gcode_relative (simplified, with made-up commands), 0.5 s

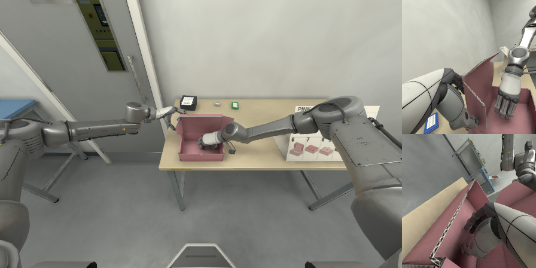R 637 -35 21, 35 5 -94, 3 100 7, 31, tips 15 27 135, 25 74 135, 6 73 135, -11 74 131. L 683 106 162, -3 -56 -83, -67 63 -40, 60, tips 13 -14 134, 24 -88 135, 7 -92 135, -12 -92 131. Base. Head 0 45. Camera 136 2 637, 71 0 -71, 0 -100 0

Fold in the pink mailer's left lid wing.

T1 G91 G1 X0.0 Y0.0 Z0.0 A0.0 B0.0 C0.0 S35.8
T1 M100 (thumb) 0.0 1.1 0.2
T2 G91 G1 X9.1 Y-13.2 Z4.3 A-5.8 B14.9 C11.0 S19.2
T2 M100 (thumb) 2.7 -10.9 -2.2
T2 M100 (index) 0.0 12.3 -1.1
T2 M100 (middle) 0.0 12.2 -1.0
T2 M100 (ring) 0.0 11.2 0.0
